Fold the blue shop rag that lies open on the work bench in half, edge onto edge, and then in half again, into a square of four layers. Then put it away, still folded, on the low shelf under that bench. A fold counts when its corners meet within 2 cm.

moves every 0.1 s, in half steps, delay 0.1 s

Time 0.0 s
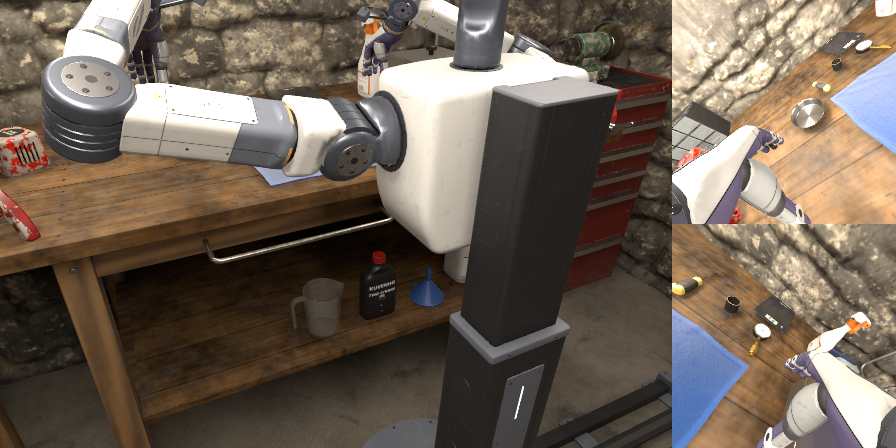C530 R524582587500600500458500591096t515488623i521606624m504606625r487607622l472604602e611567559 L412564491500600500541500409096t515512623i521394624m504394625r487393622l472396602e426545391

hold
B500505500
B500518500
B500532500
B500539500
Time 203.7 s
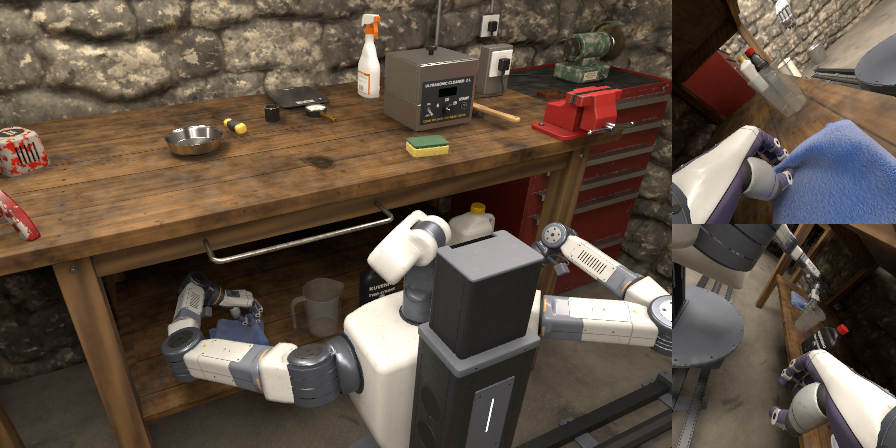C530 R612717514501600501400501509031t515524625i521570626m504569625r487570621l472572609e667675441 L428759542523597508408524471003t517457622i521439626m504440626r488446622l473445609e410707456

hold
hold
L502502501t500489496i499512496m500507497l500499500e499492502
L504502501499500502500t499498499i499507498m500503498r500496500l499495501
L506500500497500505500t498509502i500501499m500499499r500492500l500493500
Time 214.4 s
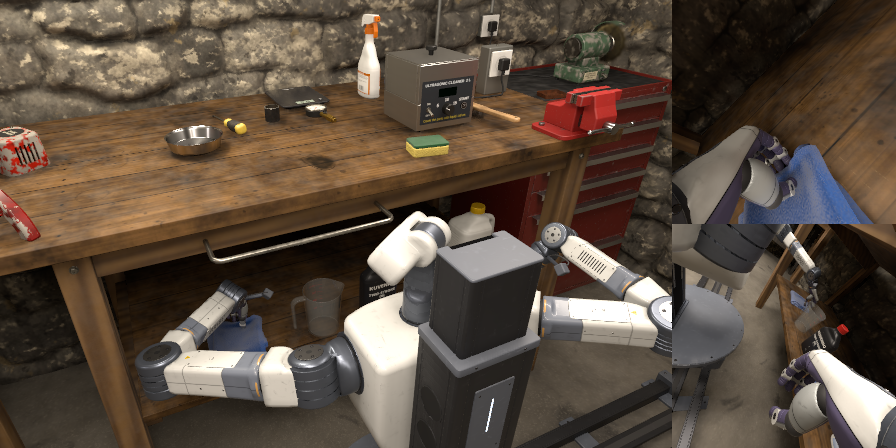C530 R612717514501600501400501509031t515524625i521570626m504569625r487570621l472572609e667676441 L421759543499600505519505402016t515469624i521437625m504439625r488440622l472438609e403701438

L500500494509500504500t500498501i500504500m500505500r500506499l501506500
L500502494509500502500t499500501i500504500m500505500r500506499l501506500
L500502494506500500500t499503500i500504500m500505500r500506500l500506500
Li500505500m500506500r500505500l500506500
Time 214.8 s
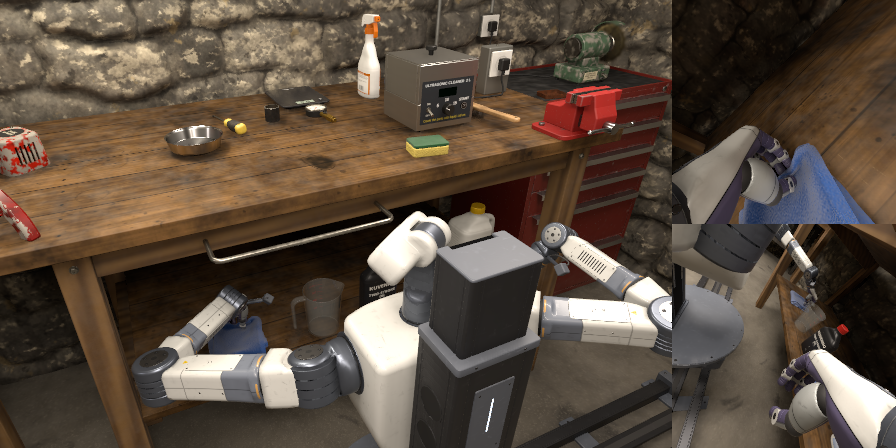C530 R612717514501600501400501509031t515524625i521570626m504569625r487570621l472572609e667676441 L421759542498599511519511402009t516467624i521442625m504444626r488447621l473446610e402702435

Li500505500m500506500r500505500
Li500505500m500506499
Li500506499m500505499
Li500506499
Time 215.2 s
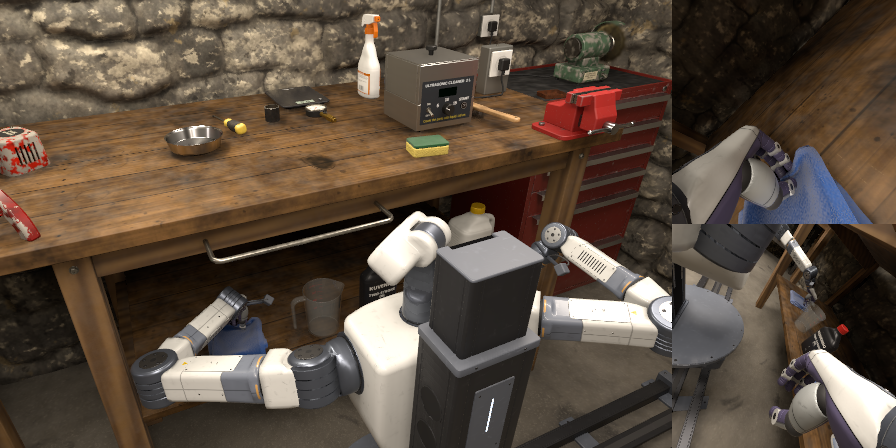C530 R612717514501600501400501509031t515524625i521570626m504569625r487570621l472572609e667676441 L422759542498599512519512403006t515470624i521447626m504450626r487453622l472451610e402702434

Li500505499
Lt500495500i500501500
L500498500t501487497i499505498m500504498
L500492500t502480494i499509496m501507497
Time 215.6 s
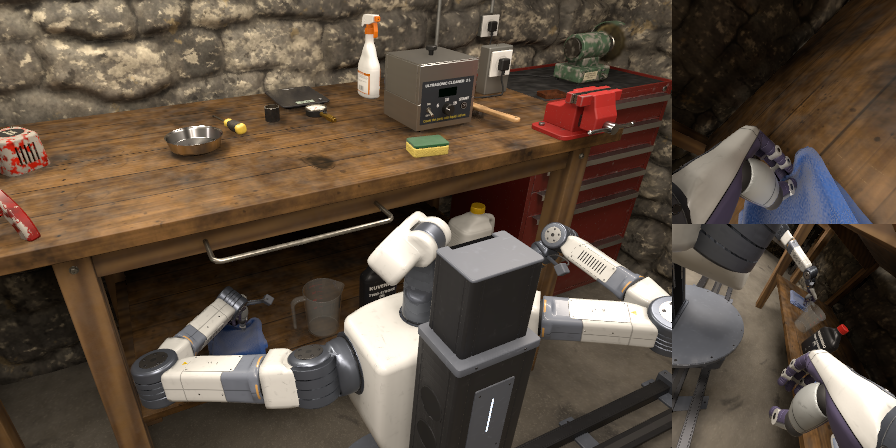C530 R612717514501600501400501509031t515524625i521570626m504569625r487570621l472572609e667676441 L422759542498599512519512403003t515469624i521450625m504451626r487453622l472451610e402702434

L498482499t502479493i499511495m501508496
L497470495
L495460489e494474487
L493454483t501481493e495474481
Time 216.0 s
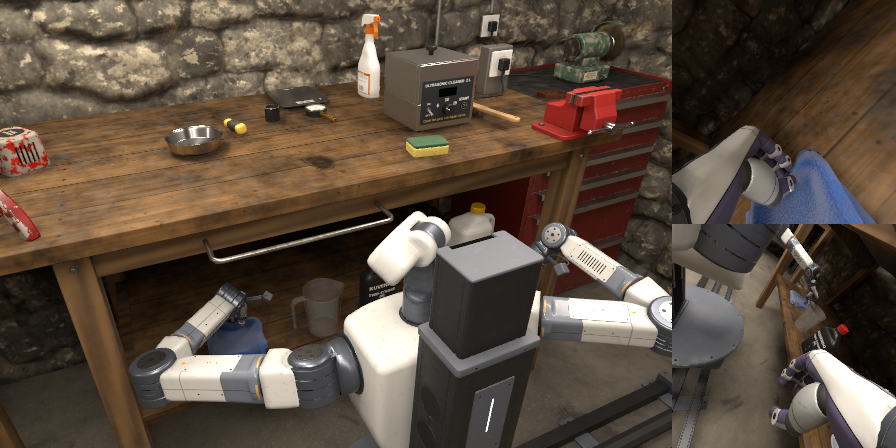C530 R612717514501600501400501509031t515524625i521570626m504569625r487570621l472572609e667676441 L421754541498599512519512403000t516466624i522450625m504453626r487453622l472451610e401701433

L492452477i498512495e493474475
L493458473e494482470
L495464472
L498474476
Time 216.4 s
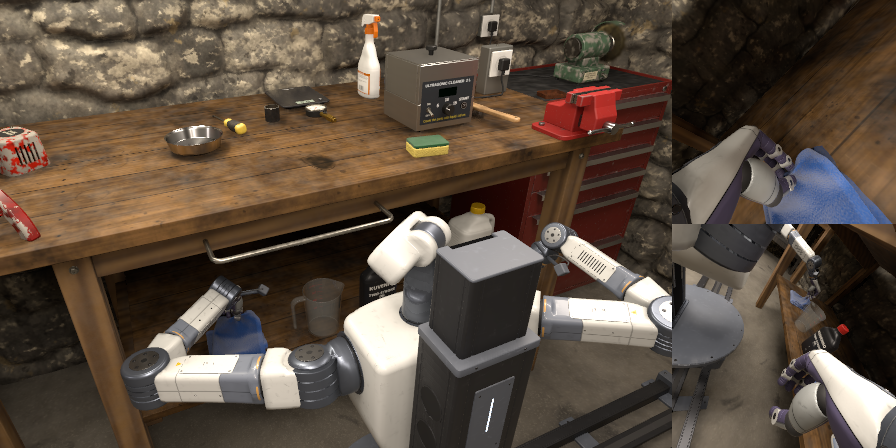C530 R612717514501600501400501509031t515524625i521570626m504569625r487570621l472572609e667676441 L420745536498599512519512403000t516466624i523450625m504453626r487453622l472451610e400696428

L499486482
Lt501480493
L499498498
hold
